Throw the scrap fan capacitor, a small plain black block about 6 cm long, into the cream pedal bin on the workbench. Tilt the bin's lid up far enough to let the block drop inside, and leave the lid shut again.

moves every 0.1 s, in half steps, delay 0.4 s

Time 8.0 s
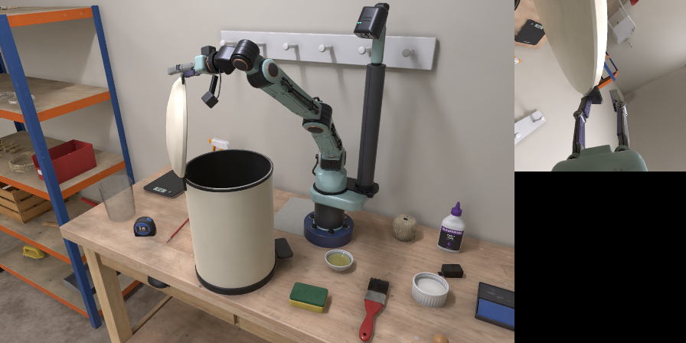C527 R454550473423526558436469430033e534581474

hold
hold
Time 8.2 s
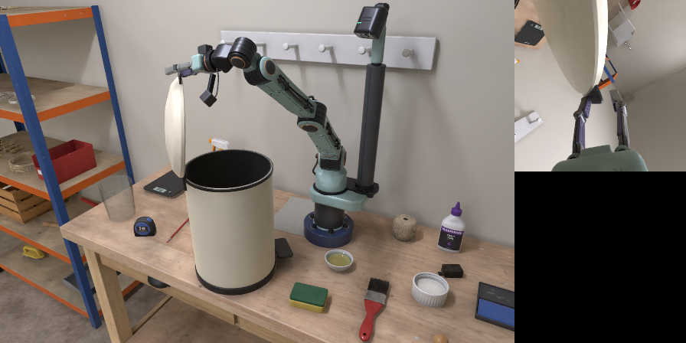C527 R453550473423528557437470429036e531581476

hold
R514498487
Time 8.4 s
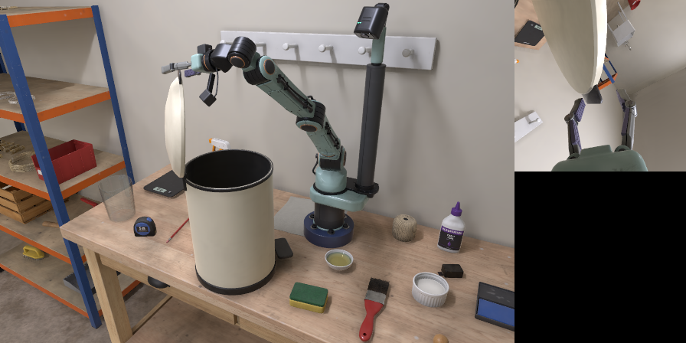C527 R453549473423528557437470429054e530581476

R532500472498498499500
R556512451494496494500
R569530436490496490500
R579550426486494485500
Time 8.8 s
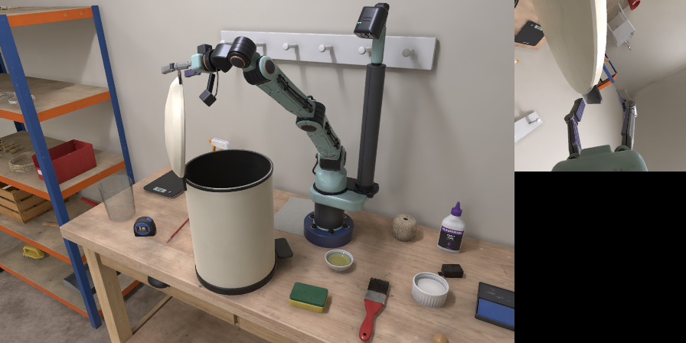C527 R453549473423528557437470429054e530581476

R581564422483492481500
R583574423481490477500
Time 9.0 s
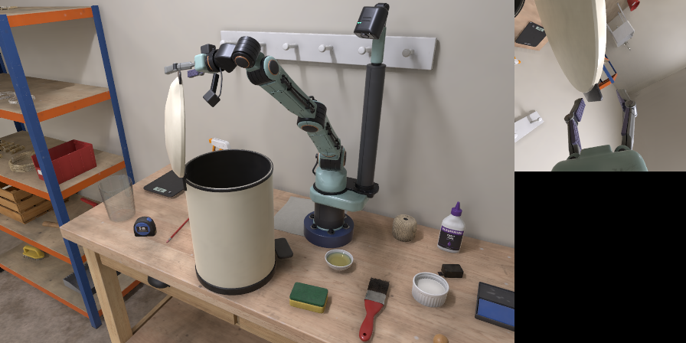C527 R456549470422528556437469429054e531581476

R583580423480490475500
R584582426480490475500
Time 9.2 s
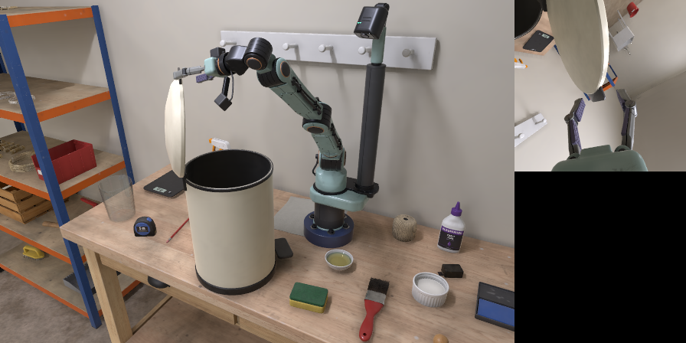C527 R462552464423533554437469429054e534581474

R585584429480490475500
R585584431480488475500
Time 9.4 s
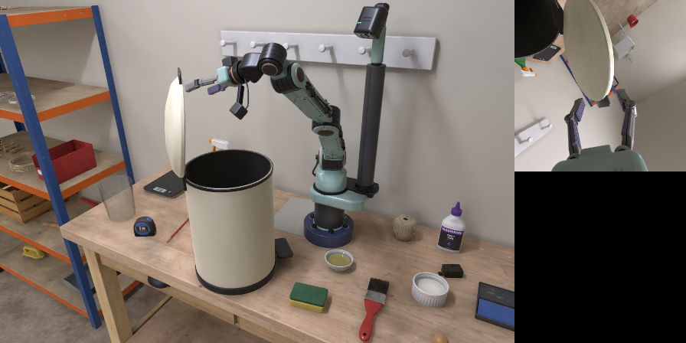C527 R469558457423540550437469429054e539582471

R587586432480488475500
R586586434479488472500
